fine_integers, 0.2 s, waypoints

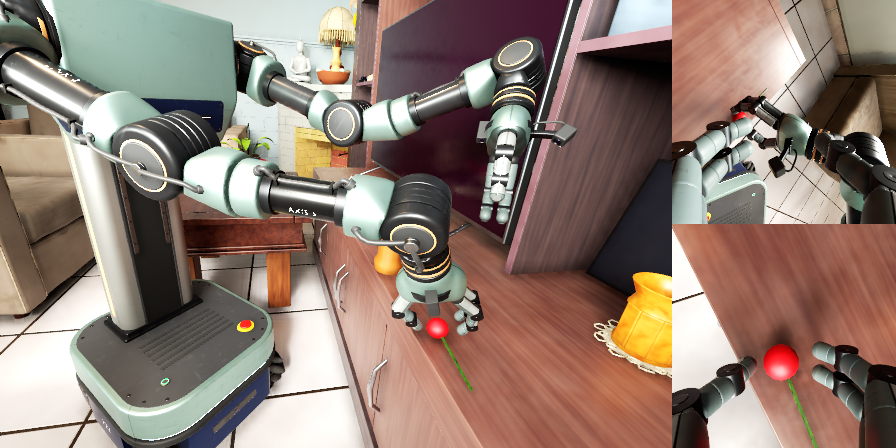R 668 77 30, 11 48 -87, 90 33 29, 49, tips 0 -33 145, 12 33 146, -12 33 146. L 702 126 224, 11 -62 -78, 3 -78 62, 55, tips 0 37 145, 12 -36 146, -12 -36 146. Camera 740 -346 346, -50 78 -37, 83 56 5
66840,7735,2999,-15655,-24194,-7074,4920,0,-3321,14526,1152,3308,14630,-1151,3309,14630,70227,12593,22376,24648,824,1282,5515,0,3650,14516,1151,-3582,14647,-1151,-3568,14625

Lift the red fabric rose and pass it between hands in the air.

66859,8122,2355,-15689,-24175,-7098,4930,0,-3421,14526,1151,3277,14619,-1151,3277,14619,70220,12583,22376,24647,824,1279,5556,0,3631,14515,1152,-3557,14637,-1152,-3546,14624
